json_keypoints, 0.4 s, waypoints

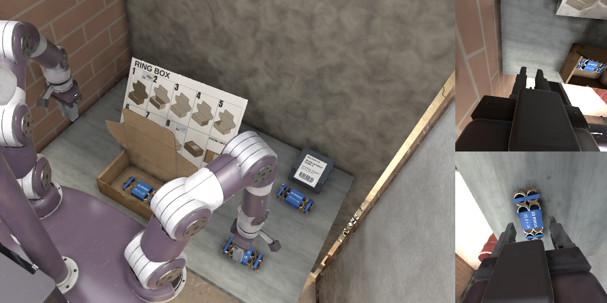R 317 -302 917, 0 0 -100, 100 3 0, 70. L 353 356 1064, -1 0 -100, 0 -100 0, 21. Base. Camera -202 -430 2056, 56 24 -79, 49 -87 9
{"right": {"points": [317.3, -302.5, 1037.0, 272.7, -303.9, 916.9, 362.3, -301.0, 917.1]}, "left": {"points": [353.3, 355.9, 1183.6, 352.5, 335.5, 1063.6, 352.5, 376.4, 1063.7]}, "base": [0.0, 0.0, 0.000]}

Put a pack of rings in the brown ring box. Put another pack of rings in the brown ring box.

{"right": {"points": [314.9, -305.4, 1016.3, 270.3, -306.8, 896.3, 359.9, -304.0, 896.4]}, "left": {"points": [353.1, 356.1, 1183.5, 352.4, 335.8, 1063.5, 352.4, 376.6, 1063.5]}}
